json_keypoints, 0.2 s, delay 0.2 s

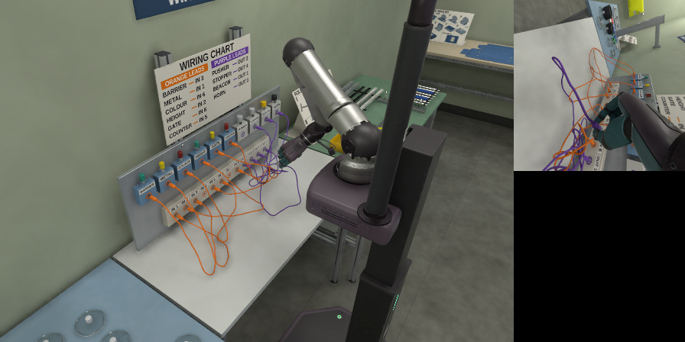R 423 -160 185, 59 -3 -81, 4 100 -1, 1, tips 11 36 124, 17 58 125, 7 45 62, -10 43 56, -22 42 51. Base. Camera -252 930 1055, 49 -66 -58, -81 -59 0
{"arm": {"points": [353.1, -156.6, 282.1, 422.9, -170.8, 185.0, 423.7, -149.9, 184.7], "thumb": [11.1, 35.5, 123.8], "index": [17.0, 57.8, 125.4], "middle": [6.7, 45.0, 62.4], "ring": [-9.9, 42.7, 55.9], "little": [-21.9, 41.9, 50.8]}, "base": [0.0, 0.0, 0.000]}

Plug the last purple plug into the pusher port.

{"arm": {"points": [426.5, -181.3, 345.2, 497.2, -197.8, 249.1, 497.4, -177.8, 247.9], "thumb": [17.0, 52.7, 117.6], "index": [18.7, 40.3, 118.4], "middle": [6.7, 45.0, 62.7], "ring": [-10.0, 42.8, 55.8], "little": [-21.6, 41.9, 50.7]}, "base": [0.2, 0.0, 0.000]}
